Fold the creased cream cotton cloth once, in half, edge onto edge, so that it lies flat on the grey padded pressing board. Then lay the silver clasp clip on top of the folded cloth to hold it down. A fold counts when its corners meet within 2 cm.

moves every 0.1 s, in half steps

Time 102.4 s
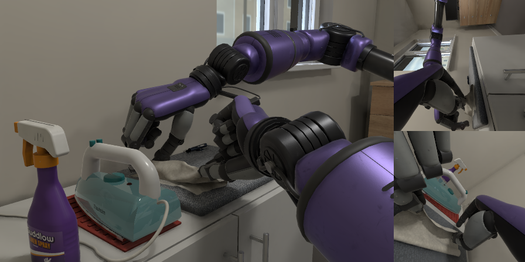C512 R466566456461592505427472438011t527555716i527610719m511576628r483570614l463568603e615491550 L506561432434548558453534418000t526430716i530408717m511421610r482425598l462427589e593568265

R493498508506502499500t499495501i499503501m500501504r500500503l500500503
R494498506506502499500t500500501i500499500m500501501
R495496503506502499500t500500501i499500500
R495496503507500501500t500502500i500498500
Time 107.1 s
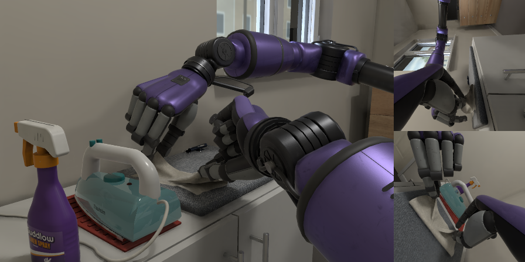C512 R471563456459591497460479411001t527562717i528602719m511576629r483571615l463569604e613505555 L506561432434548558453534418000t526430716i530408717m511421610r482425598l462427589e593568265

R503498501t499498501i499502501m500500501r500500501l500500501
Rt499494502
Rl501499502
Ri500502500l501500500
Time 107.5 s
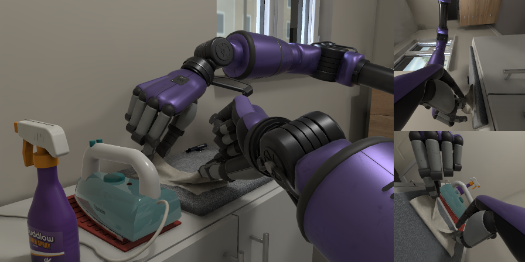C512 R471563456460592496460479411004t526560718i527604720m511576630r483571616l463568604e613505555 L506561432434548558453534418000t526430716i530408717m511421610r482425598l461427589e593568265

hold
Rt500502500i500498500
R504498503t500504499i500497499m500500499r500500499
R506498503t501508498i501492498m500500496r500500496l500500497
R506500503t500501500i500498500m499500500r499500500l500499500
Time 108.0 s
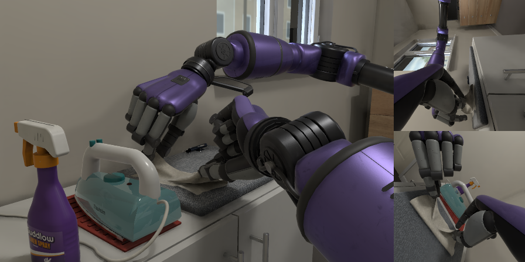C512 R471563456460592496460479411000t526565717i528599718m511576629r483571614l463569603e613505556 L506561432434548558453534418000t526430716i530408717m511421610r482425598l462427589e593568265

R506498503t501508498i501492498m500500498r500500498l500500498
R506498503t500499501i500500501m500500502r500500502l500500502
R506498503t500501501i500499501
R505498504l501500502
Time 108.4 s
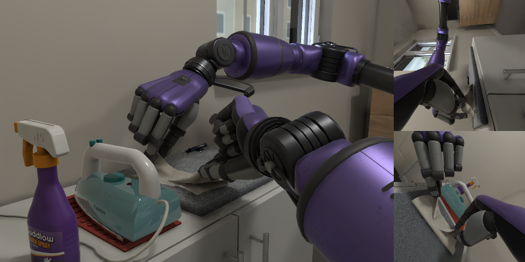C512 R472563457460591496460479411000t527566717i528597719m511576629r483570615l462568604e614506556 L506561432434548558453534418000t526430716i530408717m511421610r482425598l462427589e593568265

Rt499503500i500496500
Rt500504500i501496500
Rt500504500i501496500
Rt500504500i501495500
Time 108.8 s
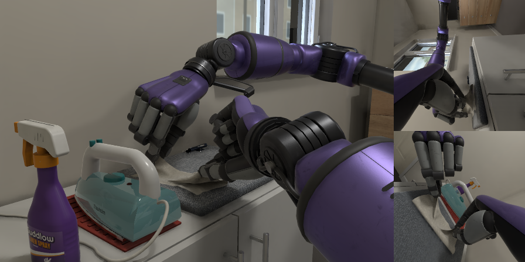C512 R472564457460592496460479411000t526569718i529594720m511576630r483570615l463568604e614506557 L506561432434548558453534418000t526430716i530408717m511421610r482425598l461427589e593568265

R503498501t500505500i500494499
Rt500506499
Rt501509497i502490497m500500499r500500499l500500499
Rt502519493i504479493m500500495r500501495l500501496
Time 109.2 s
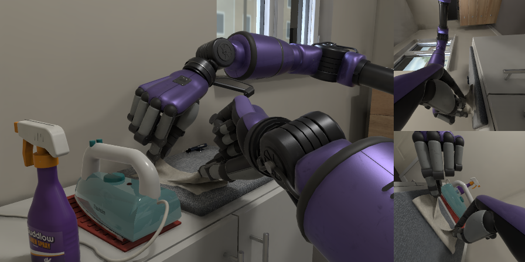C512 R472564457460592496460479411000t526569718i529593721m511576629r483570615l463568604e614506557 L506561432434548558453534418000t526430716i530408717m511421610r482425598l461427589e593568265

Rt503529489i505469488m500499494r500500495l501501495
Rt503531488i505468487m500500494r500500495l501501496
Rm500500494r500501495l501501496
Rm500500495r500501495l501501496
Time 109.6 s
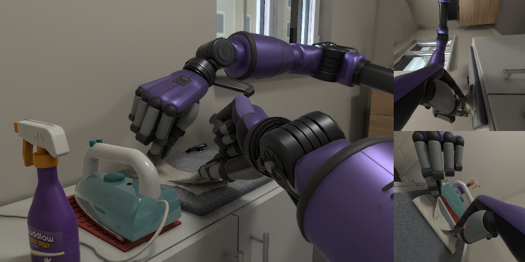C512 R472564457460592496460479411000t527569718i530592720m511576620r483571607l463570597e614506557 L506561432434548558453534418000t526430716i530408717m511421610r482425598l461427589e593568265

Rm500500495r500501495l501501496
Rm500500495r499501495l500501496
Rm500500495r499501495l500501496
Rm500501495r499501496l500501496
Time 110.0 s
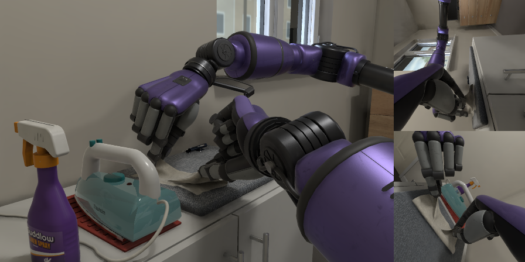C512 R472564457460592496460479411000t527569718i530592720m511576614r483572601l462572592e614506557 L506561432434548558453534418000t526430716i530408717m511421610r482425598l461427589e593568265

Rr500502497l500501497
Rm500502497r500502498l500501498
Rr499502498
Rr499502498
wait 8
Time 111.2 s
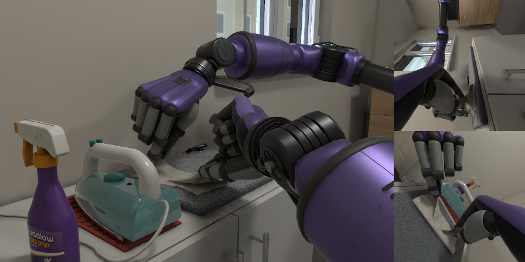C512 R472564457460592496460479411000t527569718i530592720m511578610r482575598l461573589e614506557 L506561432434548558453534418000t526430716i530408717m511421610r482425598l461427589e593568265

hold
hold
hold
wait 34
R504496503503500501500 L504496503498500501500
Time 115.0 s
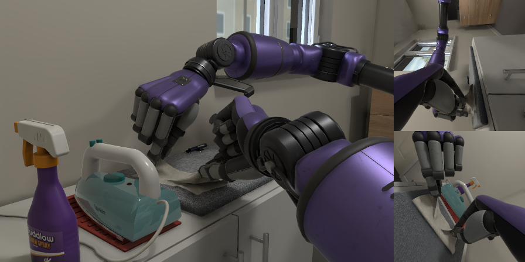C512 R472564458460592496460479411000t527569718i530592720m511578610r482575598l461573589e614506557 L506561432434548558453534418000t526430716i530408717m511421610r482425598l461427589e593568265

R502494503504502503500 L506494506497500504500
R502490503505502504500 L508492507497500504500
R501490506506502503500 L510492506497500502500e496496509
R501488506506504503500 L508492507495500503500
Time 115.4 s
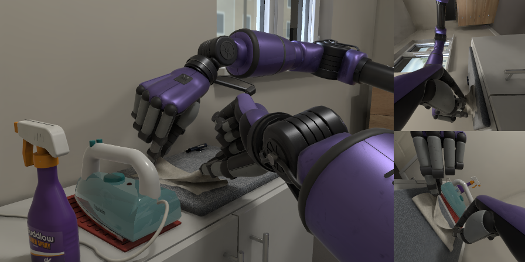C512 R471562459458591501459482410000t527570718i530592720m511578610r482575598l461573589e615504556 L507560434433548557452531418000t526430716i530408717m511421609r482425598l461427589e592565265

R501488506507504505500 L508490507496500505500
R502486508510504506500 L511488508496500505500
R504486507510504506500 L511490508496500505500
R504488507510506506500 L511490508496500505500
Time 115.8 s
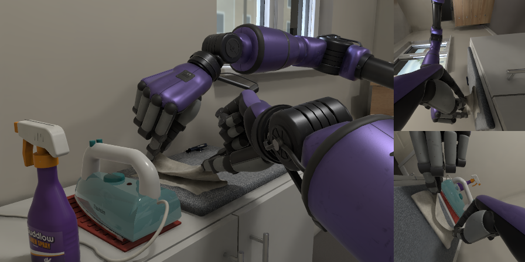C512 R471560461454589508457485411000t527570718i530592721m511578610r482575598l461573589e616500556 L508559435431547555451527417000t526430716i530408717m511421610r482425598l461427589e591561265

R505488509510506506500 L512490509496500505500
R505488509510504506500 L511490508496500505500
R506486510511504508500 L509490509496500505500
R507488512510506506500 L509490509495500503500
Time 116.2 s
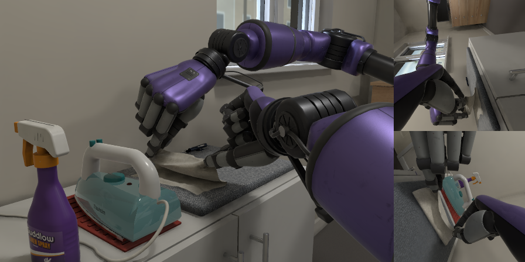C512 R471558464451585516454490412000t527570718i530592721m511578610r482575598l461573589e619495555 L510557437430547554451522416000t526430716i530408717m511421610r482425598l461427589e590558266

R507486512510506506500 L511492508495500503500
R509486511510504506500 L511490508496500505500
R509486509510504506500 L511492508497500504500
R508490510509504504500 L509492509497500504500
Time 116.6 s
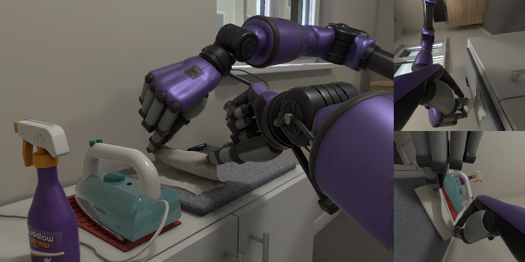C512 R472555467448582523451493413000t527570718i530592721m511578610r482575598l461573589e621491555 L511556439428547552450519415000t526430716i530408717m511421610r482425598l461427589e590555267

R508490510 L509492509496500505500
R510490510 L511490508496500505500
R510492510502500499500 L510490506
R507492508 L509494504497500502500
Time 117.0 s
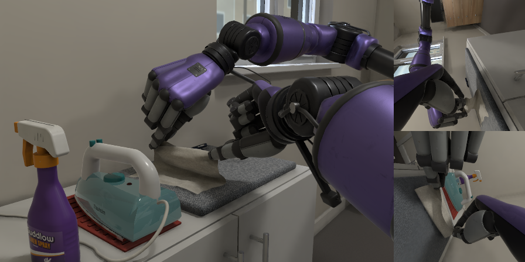C512 R473554469447581525451495413000t527570718i530592721m511578610r482575598l461573589e623489556 L512554440427546551450515415000t526430716i530408717m511421610r482425598l461427589e589552269

R506494506 L506496503
hold
hold
hold
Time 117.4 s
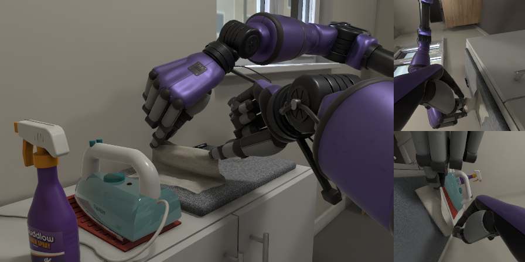C512 R474553470447581525451495413000t527570718i530592721m511578610r482575598l461573589e623489557 L513554440427546550450514415000t526430716i530408717m511421610r482425598l461427589e589551269

hold
hold
hold
hold
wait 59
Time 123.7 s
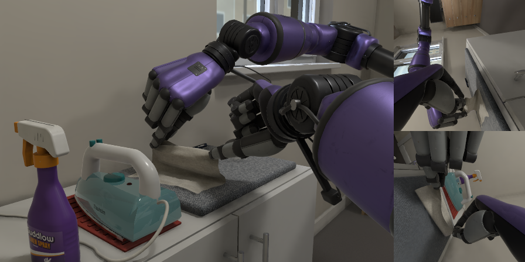C512 R474553470447581525451495413000t527570718i530592721m511578610r482575598l461573589e623489556 L513554440427546550450514415000t526430716i530408717m511421610r482425598l461427589e589551269

hold
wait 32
R501498497503498501500 L501498497502500499500
R498500497506496499500 L497500495503500498500
R496502493508496498500 L494504494504500495500
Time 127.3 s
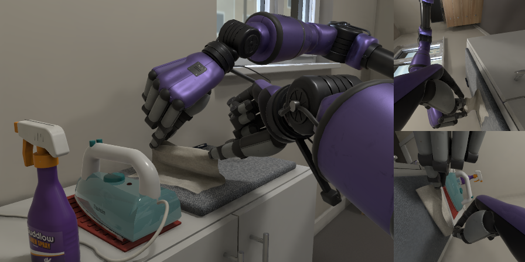C512 R473554469447581526452497412000t527570718i530592721m511578610r482575598l461573589e622489556 L512554440427546551450516415000t526430716i530408717m511421610r482425598l461427589e589552269

R494504494509496500500 L493506495506500494500
R494504494509494500500 L493504495506500494500
R494504494509494500500 L492502490508500493500
R494504494511494499500 L491502489508500493500e504532500
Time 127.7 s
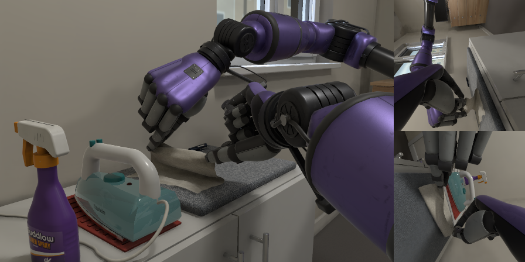C512 R471555468447580529456503410000t527570718i530592721m511578610r482575598l461573589e620488552 L510555439430547553451522416000t526430716i530408717m511421610r482425598l461427589e590557268

R493506492511492499500 L491508491508500493500
R493506492511492499500 L491506491508500493500
R493506492512492500500 L491506491508498493500
R493504492512492500500 L490504490508498493500
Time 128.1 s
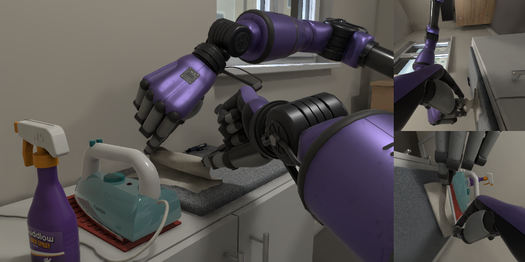C512 R469557467446578533461512408000t527570718i530592721m511578610r482575598l461573589e616487548 L508557437432548556452529417000t526430716i530408717m511421610r482425598l461427589e591561267

R496504489511492499500 L492506490508500493500
R495508491511494499500 L491508489508500493500
R493510492513494499500 L491508489510498492500
R493508492513492499500 L491506491510498492500
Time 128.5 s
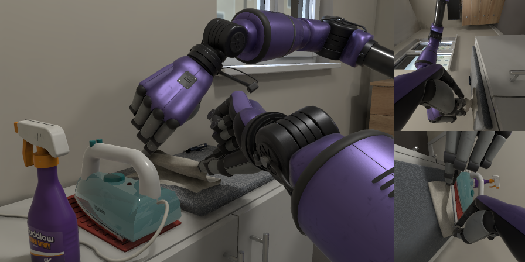C512 R468558465445575536467520408000t527570718i530592721m511578610r482575598l461573589e613486544 L506559435435548559454537419000t526430716i530408717m511421610r482425598l461427589e592567267

R493508492513490499500 L491508491510500492500
R493508495511492499500 L491510491508500493500
R494510494511492499500 L492510490508498493500
R496508493512492500500 L493508492510498492500
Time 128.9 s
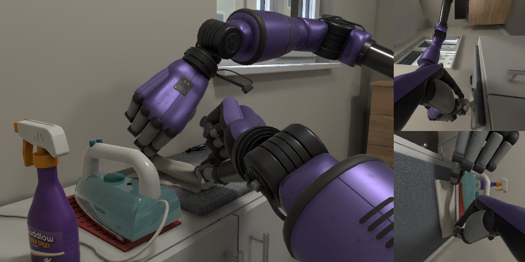C512 R466561464444573539474529408000t527570718i530592721m511578610r482575598l461573589e609486539 L503562433438548562457545422000t526430716i530408717m511421610r482425598l461427589e594574267

R497510495512492500500e464518468 L494508494510500492500
R497512495511494499500 L494512494507500492500
R497514495511494499500 L494512494508498493500
R500510496511492499500 L497510495506498494500
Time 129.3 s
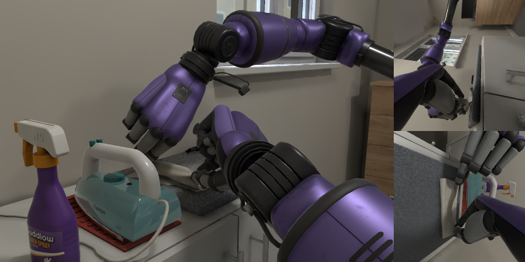C512 R464563463442570542478536409000t526571718i530592721m511578610r482575598l461573589e606486536 L502564432441548565459552425000t526430716i530408717m511421610r482425598l461427589e595580268

R500506496511492499500 L497508495506500494500
R500508496509494500500 L497506495506500494500
R500510496509496500500 L497510495506498494500
R499508498509496500500 L498508497506498494500
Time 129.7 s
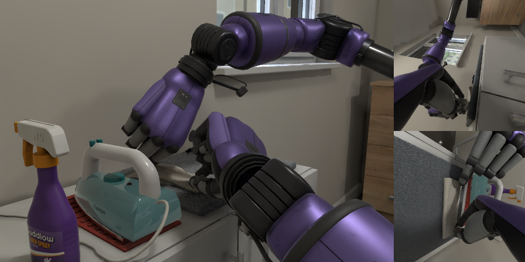C512 R464566462440567544484544412000t526571718i530592721m511578610r482575598l461573589e604486533 L500566431443547567462558428000t526430716i530408717m511421610r482425598l461427589e597585269

R499504498507494501500 L499506498e504522516
L501502497502500499500
R503500501
L502496499
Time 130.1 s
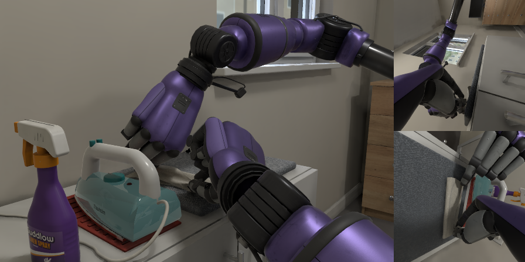C512 R463567462439565545486547413000t526571718i530592721m511578610r482575598l461573589e604486532 L500568430444547568463560429000t526430716i530408717m511421610r482425598l461427589e598588270

Rt503529489
hold
hold
hold
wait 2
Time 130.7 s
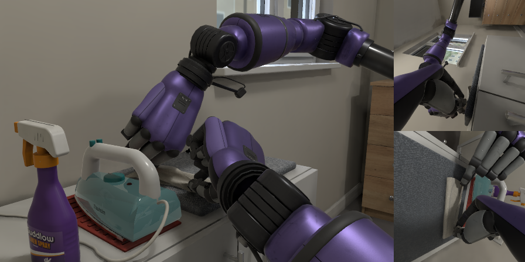C512 R463567462439566545486547413000t526571718i530592721m511578610r482575598l461573589e604486532 L500568430444547568463560429000t526430716i530408717m511421610r482425598l461427589e598587270

hold
hold
hold
hold
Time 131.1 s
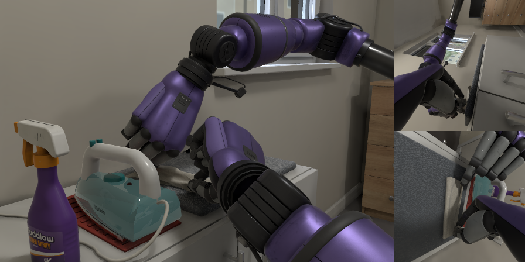C512 R463567462439566545486547413000t526571718i530592721m511578610r482575598l461573589e604486532 L500568430444547568463560429000t526430716i530408717m511421610r482425598l461427589e598587270

hold
hold
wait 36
R503498501502500499500
hold
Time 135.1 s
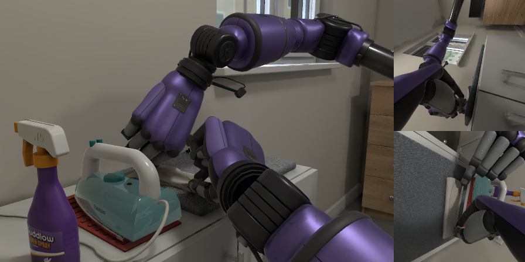C512 R463567462439566545486547413000t526571718i530592721m511578610r482575598l461573589e604486531 L500568430444547568463560429000t526430716i530408717m511421610r482425598l461427589e598587270

hold
hold
hold
hold
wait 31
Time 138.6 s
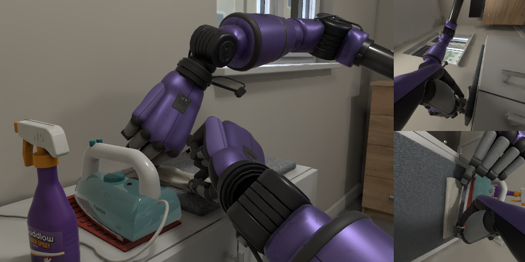C512 R463567462440566545486547413000t526571718i530592721m511578610r482575598l461573589e603486531 L500568430444547568463560429000t526430716i530408717m511421610r482425598l461427589e598587270

hold
hold
hold
hold
R505494504498500501500 L506490503498500501500
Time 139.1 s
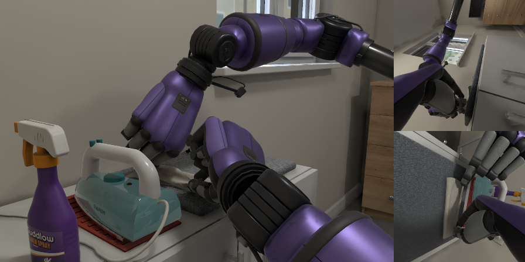C512 R463567462440566545486547413000t526571718i530592721m511578610r482575598l461573589e603486531 L500568430444547568463560429000t526430716i530408717m511421610r482425598l461427589e598587270

R506490506497500502500 L508484510497500504500
R506488510497500504500 L510480510496500505500
R506488510497500504500 L510482510
R508490510 L508482507495498503500
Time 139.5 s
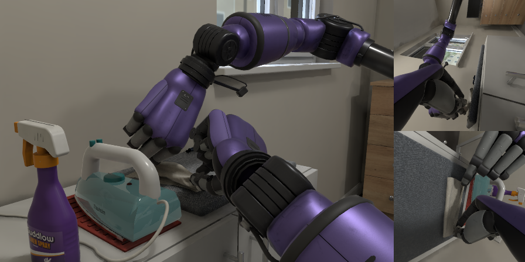C512 R464565463438565544485545412000t526571718i530592721m511578610r482575598l461573589e606486534 L501564432443547567462558428000t526430716i530408717m511421609r482425598l461427589e596584270

R508488510497500502500 L510484510496500505500e492486511
R509486511497500502500 L510478510496500505500
R509484511497500504500 L510478510496500505500
R509486511 L511476512496500505500
